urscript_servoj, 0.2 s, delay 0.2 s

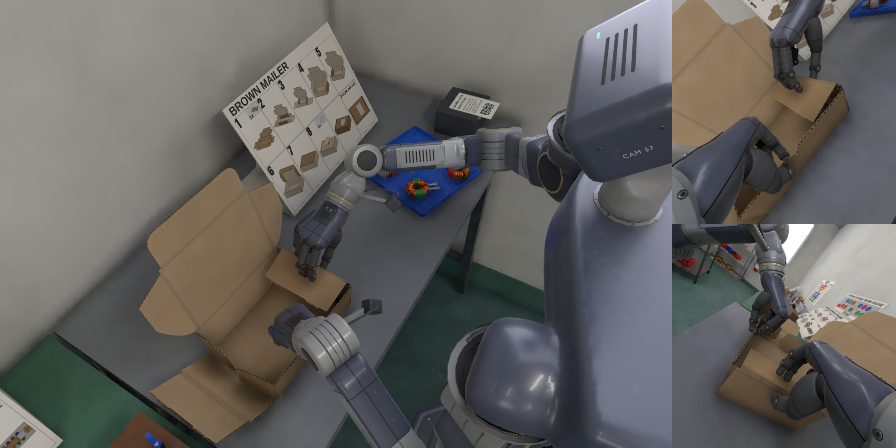R joints 47 56 -82 90 98 -54 -53, 474 -22 81, 8 35 -93, 16 92 36, 25, tips 16 27 124, 24 67 126, 7 65 124, -10 40 66, -21 39 60. L joints 58 15 -69 122 21 -86 -4, 419 120 60, 5 -3 -100, -89 45 -6, 0, tips 16 -32 124, 18 -45 123, 6 -44 65, -10 -41 58, -21 -40 53. Torso joints 558. Base. Camera 105 477 922, 35 -56 -75, -88 -47 -6
servoj([0.8141, 0.9697, -1.4328, 1.5762, 1.7052, -0.9472, -0.9200]) # right
rq_move(190) # right
set_thumb([0.016, 0.027, 0.124]) # right
set_index([0.024, 0.067, 0.126]) # right
set_middle([0.007, 0.065, 0.124]) # right
set_ring([-0.010, 0.040, 0.066]) # right
set_little([-0.021, 0.039, 0.060]) # right
servoj([1.0113, 0.2609, -1.2113, 2.1352, 0.3675, -1.5047, -0.0696]) # left
rq_move(255) # left
set_thumb([0.016, -0.032, 0.124]) # left
set_index([0.018, -0.045, 0.123]) # left
set_middle([0.006, -0.044, 0.065]) # left
set_ring([-0.010, -0.041, 0.058]) # left
set_little([-0.021, -0.040, 0.053]) # left
set_torso([0.558])
set_base([0.000, 0.000, 0.0000])

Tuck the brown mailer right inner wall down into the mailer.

servoj([0.7758, 1.0163, -1.4664, 1.5638, 1.6333, -0.9576, -0.8299]) # right
rq_move(229) # right
set_thumb([0.016, 0.030, 0.124]) # right
set_middle([0.006, 0.056, 0.123]) # right
servoj([1.0024, 0.2701, -1.2084, 2.1340, 0.3718, -1.5083, -0.0611]) # left
set_thumb([0.017, -0.057, 0.114]) # left
set_index([0.022, -0.025, 0.111]) # left
set_middle([0.006, -0.045, 0.062]) # left
set_ring([-0.010, -0.042, 0.057]) # left
set_little([-0.021, -0.041, 0.051]) # left
set_torso([0.557])
set_base([0.000, 0.000, -0.0003])
